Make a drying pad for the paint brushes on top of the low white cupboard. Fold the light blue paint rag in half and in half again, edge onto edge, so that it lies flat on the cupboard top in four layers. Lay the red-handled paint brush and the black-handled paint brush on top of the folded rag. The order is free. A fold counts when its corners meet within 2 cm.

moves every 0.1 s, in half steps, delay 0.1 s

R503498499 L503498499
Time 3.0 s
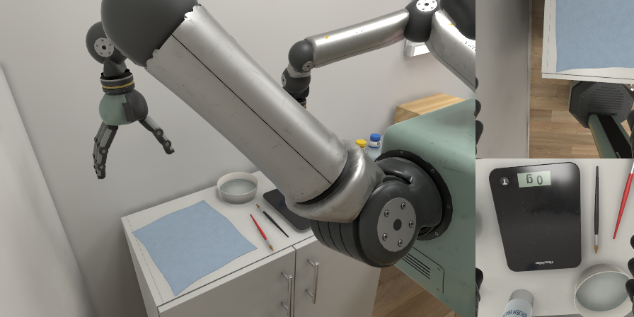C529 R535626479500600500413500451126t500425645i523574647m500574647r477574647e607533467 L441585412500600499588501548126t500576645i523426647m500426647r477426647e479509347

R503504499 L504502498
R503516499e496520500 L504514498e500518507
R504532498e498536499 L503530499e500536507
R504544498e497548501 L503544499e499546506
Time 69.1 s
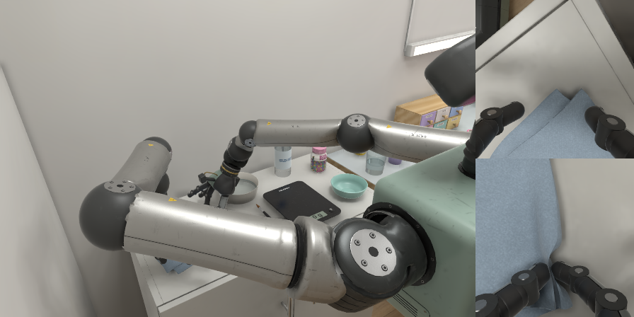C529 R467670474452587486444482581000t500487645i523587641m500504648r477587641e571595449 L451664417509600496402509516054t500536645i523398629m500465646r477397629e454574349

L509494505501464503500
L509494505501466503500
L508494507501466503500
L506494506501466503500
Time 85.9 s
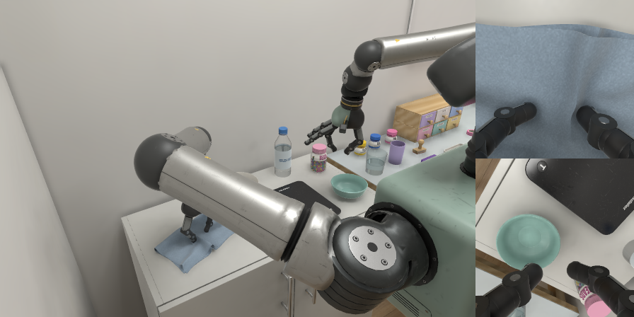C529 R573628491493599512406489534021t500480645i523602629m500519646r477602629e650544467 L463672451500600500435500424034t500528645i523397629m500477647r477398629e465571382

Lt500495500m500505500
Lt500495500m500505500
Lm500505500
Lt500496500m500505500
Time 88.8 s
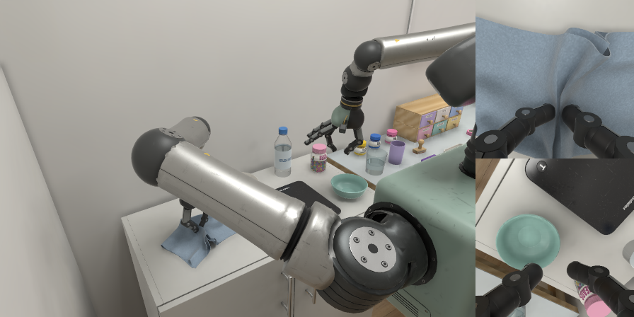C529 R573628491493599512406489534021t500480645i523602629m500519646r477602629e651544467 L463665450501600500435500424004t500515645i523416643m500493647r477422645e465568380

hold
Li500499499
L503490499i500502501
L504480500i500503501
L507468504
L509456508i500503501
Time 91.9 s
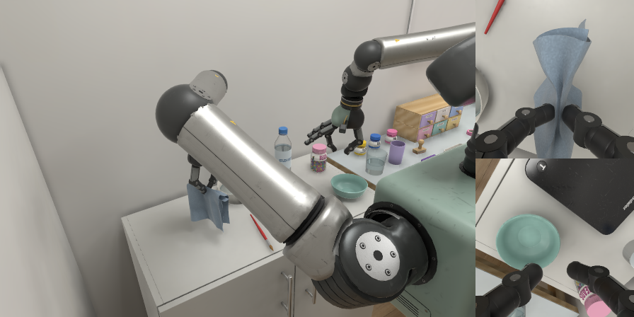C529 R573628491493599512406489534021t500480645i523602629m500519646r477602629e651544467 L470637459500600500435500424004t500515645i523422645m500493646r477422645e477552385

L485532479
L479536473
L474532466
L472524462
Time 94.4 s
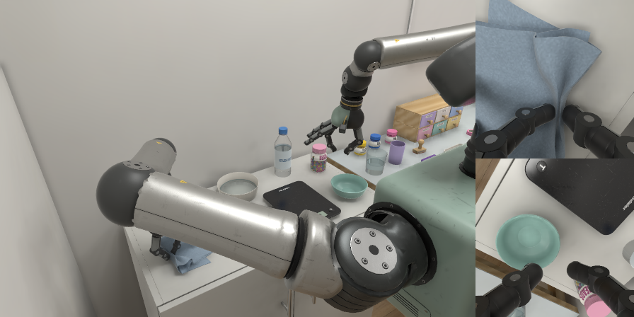C529 R573628491493599512406490534021t500480645i523602629m500519646r477602629e651544467 L445669429500600500435500424004t500515645i523422645m500493646r477422645e456572360

L516462516
L522452522
L525444524
L527438528
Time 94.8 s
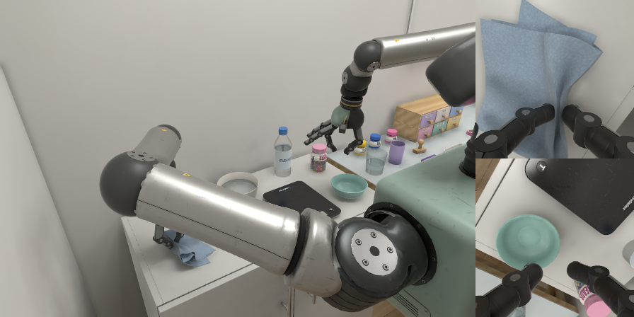C529 R573628491493599512406490534021t500480645i523602629m500519646r477602629e650544467 L448661433500600500435500424004t500515645i523422645m500493646r477422645e457569362

L529438529
L530440532e524466533
L533442534e532454536
L535444535e536456538
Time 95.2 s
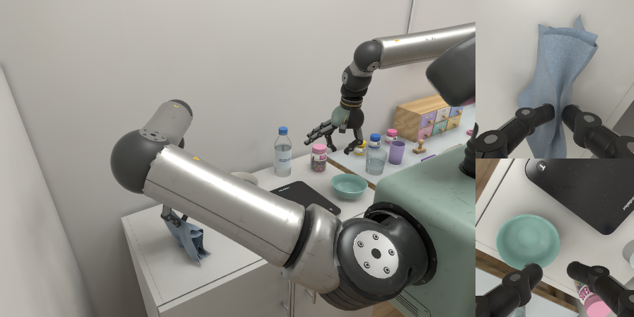C529 R573628491493599512406490534021t500480645i523602629m500519646r477602629e650544467 L454648440500600500435500424004t500515645i523422645m500493646r477422645e461563367

L539452540e534468544
L543466545e536476549
L546480551e541476555
L548492552e539488556
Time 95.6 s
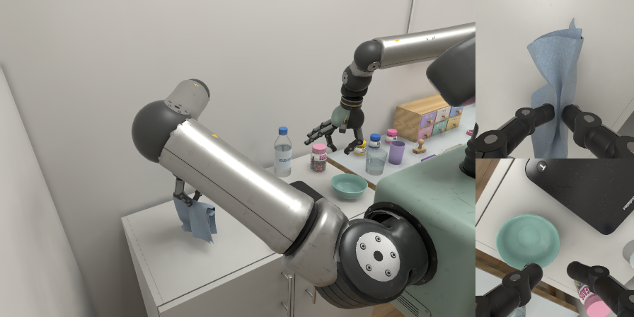C529 R573628491493599512406489534021t500480645i523602629m500519646r477602629e650544467 L463639449500600500435500424004t500515645i523422645m500493646r477422645e469554375

L549498555e536500557
L548502552e534506556
L543502545
L537500536
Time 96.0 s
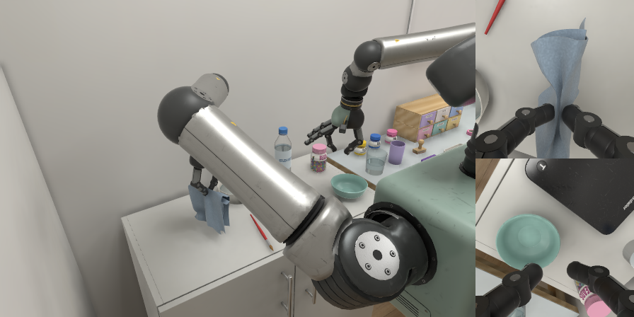C529 R573628491493599512406489534021t500480645i523602629m500519646r477602629e651544467 L473639461500600499435499424004t500515645i523422645m500493646r477422645e477553386

L525500524
L516498516
L509498508
hold
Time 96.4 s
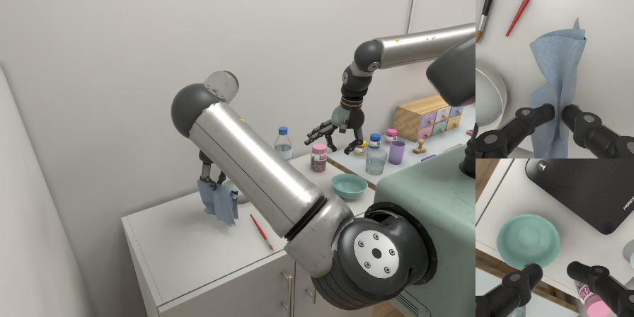C529 R573628491493599512406489534021t500480645i523602629m500519646r477602629e651544467 L477639467500600500435499424004t500515645i523422645m500493646r477422645e481554393

hold
hold
hold
hold
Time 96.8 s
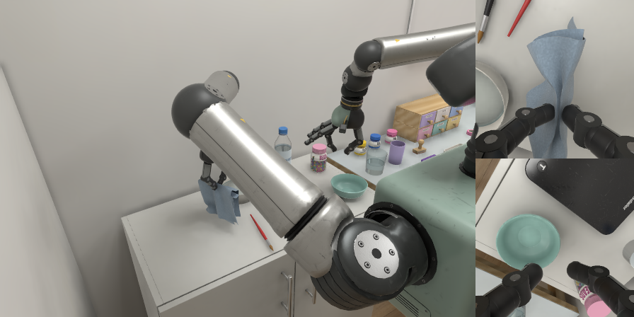C529 R573628491493599512406489534021t500480645i523602629m500519646r477602629e651544467 L477639467500600500435500424004t500515645i523422645m500493646r477422645e481554393

hold
hold
hold
hold
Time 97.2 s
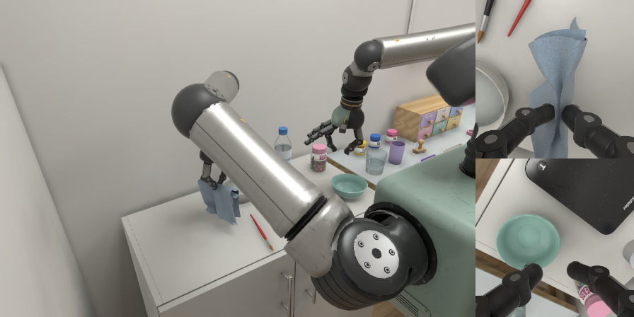C529 R573628491493599512406489534021t500480645i523602629m500519646r477602629e651544467 L477639467500600500435500424004t500515645i523422645m500493646r477422645e481554393

hold
hold
hold
hold
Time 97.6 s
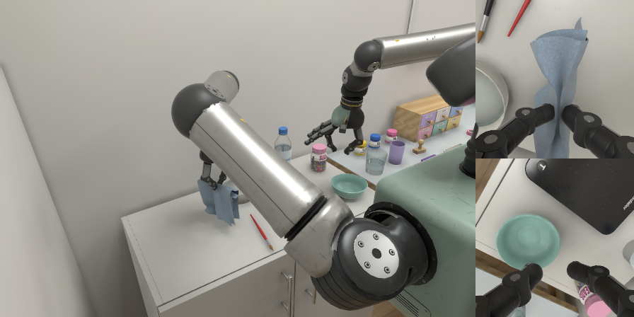C529 R573628491493599512406489534021t500480645i523602629m500519646r477602629e651544467 L477639467500600500435500424004t500515645i523422645m500493646r477422645e481554393

hold
hold
hold
hold
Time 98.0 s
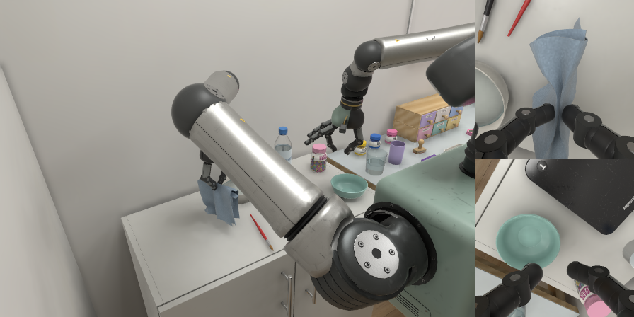C529 R573628491493599512406489534021t500480645i523602629m500519646r477602629e651544467 L477639467500600500435500424004t500515645i523422645m500493646r477422645e481554393

hold
hold
hold
hold
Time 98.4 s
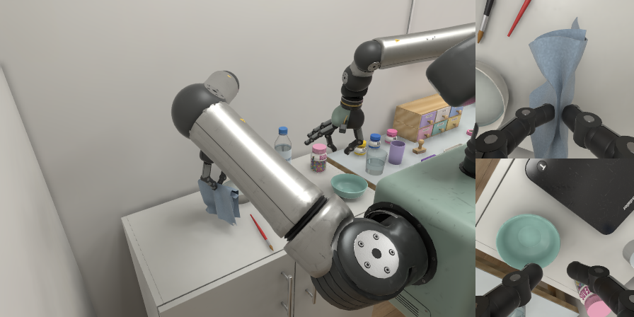C529 R573628491493599512406489534021t500480645i523602629m500519646r477602629e651544467 L477639467500600500435500424004t500515645i523422645m500493646r477422645e481554393

hold
hold
L495512492
L492524486
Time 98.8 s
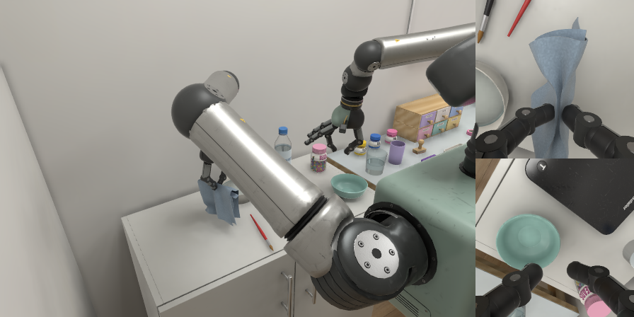C529 R573628491493599512406489534021t500480645i523602629m500519646r477602629e651544467 L477639467500600500435500424004t500515645i523422645m500493646r477422645e481554393

L486536480
L484542476
L477542472
L474534466
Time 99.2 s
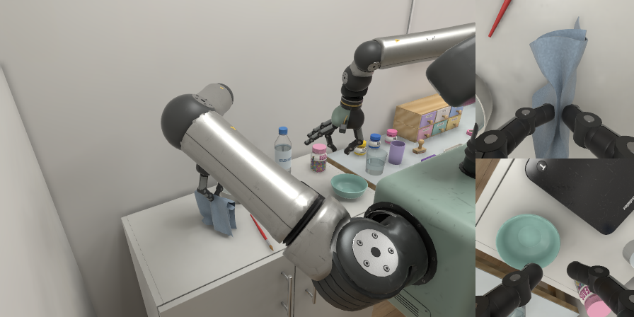C529 R573628491493599512406489534021t500480645i523602629m500519646r477602629e651544467 L474648463500600500435500424004t500515645i523422645m500493646r477422645e477558390

L470526461
L466518459e476506469
L465516458e478506470
L466516459e478508470
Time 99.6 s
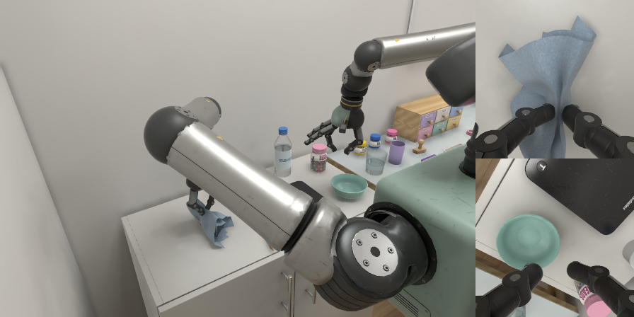C529 R573628491493599512406489534021t500480645i523602629m500519646r477602629e651544467 L467654454500600500435500424004t500515645i523422645m500493646r477422645e470560384

L467518457e480510471
L466518456e481510470
L467518457e481510470
L466516459
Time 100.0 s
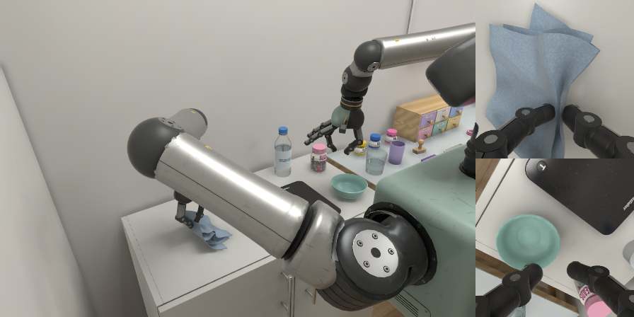C529 R573628491493599512406489534021t500480645i523602629m500519646r477602629e651544467 L459658446500600500435500424004t500515645i523422645m500493646r477422645e465562376

L466518459e478522470
L468522460e476532469
L468524460
L470526461
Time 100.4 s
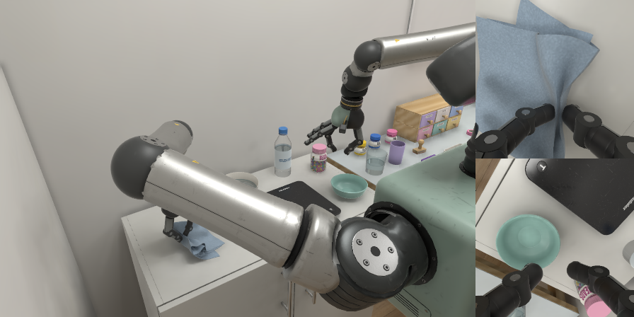C529 R573628491493599512406489534021t500480645i523602629m500519646r477602629e651544467 L452663437500600500435500424004t500515645i523422645m500493646r477422645e460566368

L474524466
L478520470
L483516478
L489512484
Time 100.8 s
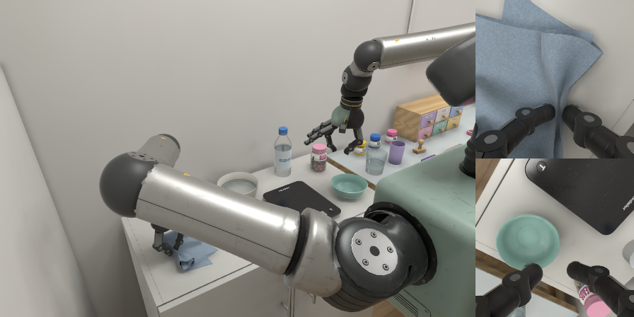C529 R573628491493599512406489534021t500480645i523602629m500519646r477602629e651544467 L446668430500600500435500424004t500515645i523422645m500493646r477422645e457570362

L495504490
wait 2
L503498499
hold
L503488502
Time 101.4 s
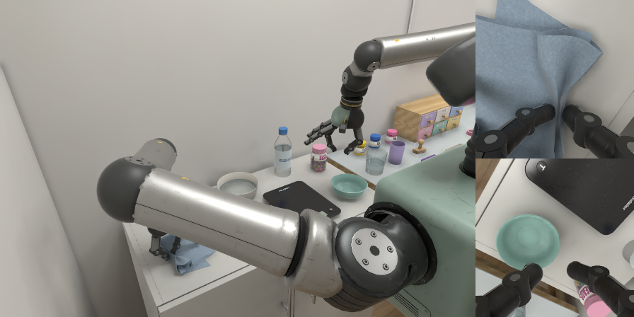C529 R573628491493599512406489534021t500480645i523602629m500519646r477602629e651544467 L445669429500600500435500424004t500515645i523422645m500493646r477422645e457571360

L507474504
L511460509
L514452511
L518442513500504500500
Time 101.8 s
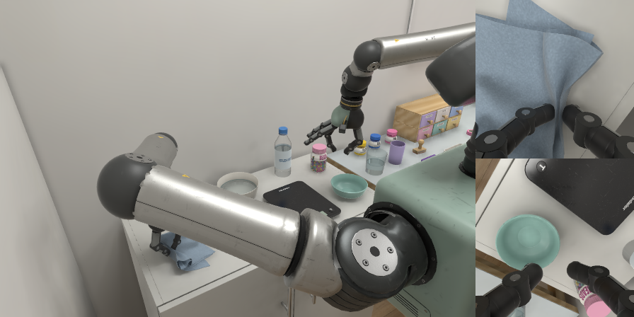C529 R573628491493599512406490534021t500480645i523602629m500519646r477602629e650544467 L446665430500600500435500424004t500515645i523422645m500493646r477422645e457569361

L522438513500508500500
L528438515500512500500
L535442512500518500500
L539444512499528502500
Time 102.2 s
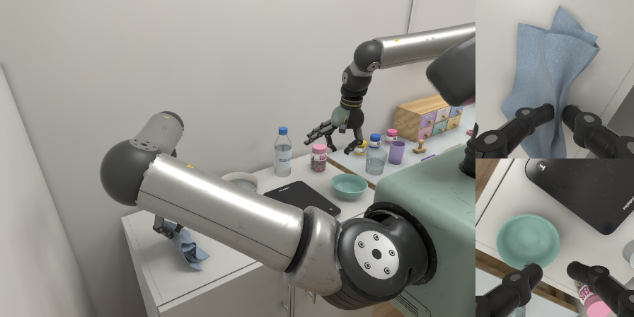C529 R573628491493599512406490534021t500480645i523602629m500519646r477602629e650544467 L450652433500600500431500428004t500515645i523422645m500493646r477422645e460563361

L542446511500534500500
L546452513500536500500e527456517
L551456517500538500500e532452521
L556464520498538499500e528466524
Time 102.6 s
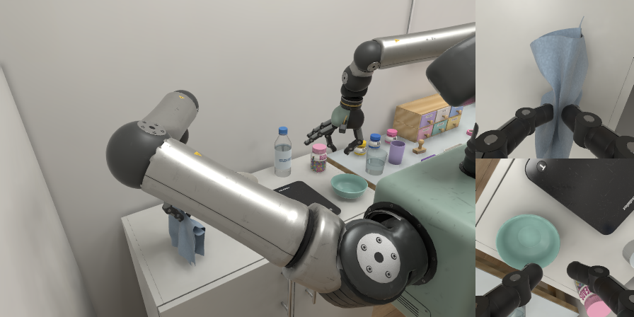C529 R573628491493599512406490534021t500480645i523602629m500519646r477602629e650544467 L459641436500600500416500446004t500515645i523422645m500493646r477422645e464556363

L559474522498536499500e523478528
L560484524500536500500e522484530
L560492524500536500500e521488531
L558498523500536500500e520490533
